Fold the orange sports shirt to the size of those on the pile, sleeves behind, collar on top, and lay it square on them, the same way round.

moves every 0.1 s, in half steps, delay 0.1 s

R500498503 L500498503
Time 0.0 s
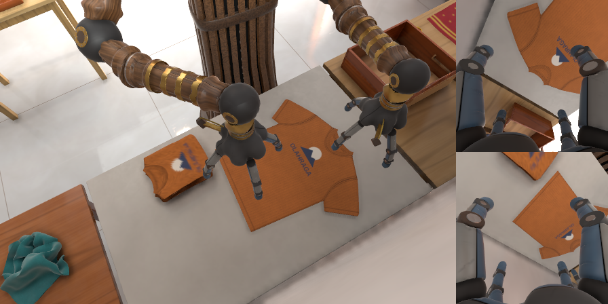C564 R494686333500600500593500535195t500390679i609500679m500609679r391500679e407623392 L592709363500600500407500464195t500610679i610500679m500390679r390500679e567650464

Li503500499r497500499
Li513500495r487500495
Li523500489r477500489
Li529500483r471500483
Li523500484r477500484
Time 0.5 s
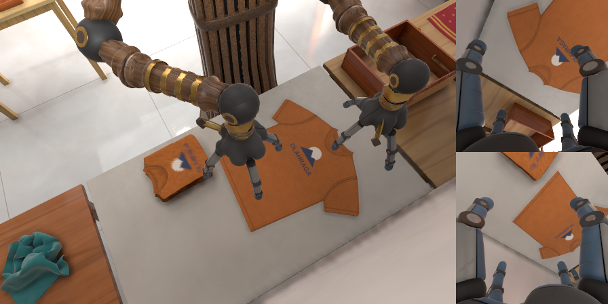C564 R494686333500600500593500536195t500390679i609500679m500609679r391500679e407623392 L592709363500600500407500464195t500610679i626500672m500390679r374500672e567650464

Li514500489r486500489
Li507500494r493500494
hold
hold
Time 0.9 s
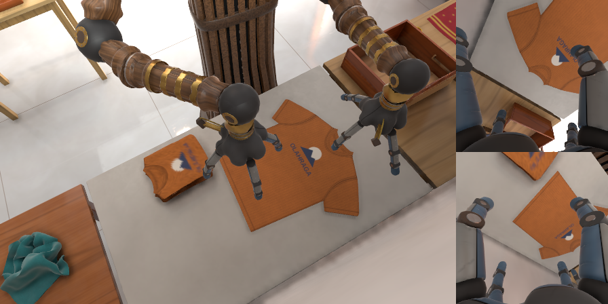C564 R494686333500600500593500536195t500390679i609500679m500609679r391500679e407623392 L592709363500600500407500464195t500610679i645500658m500390679r355500658e567650464

Ri503500499r497500499
Ri513500494r487500494
Ri523500489r477500489
Ri526500486r474500486
Ri522500486r478500486
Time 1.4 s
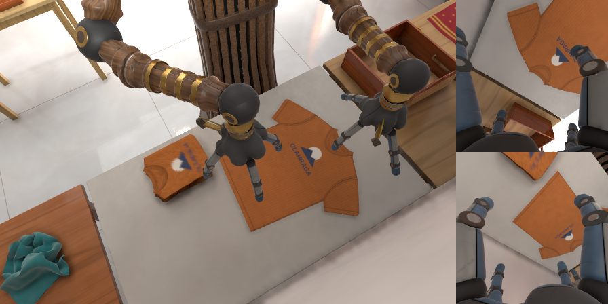C564 R494686333500600500593500536195t500390679i621500674m500609679r379500674e407623392 L592709363500600500407500464195t500610679i646500658m500390679r354500658e567650464

Ri515500488r485500488
Ri509500492r491500492
hold
Rt500501500 Lt500499500m500501500
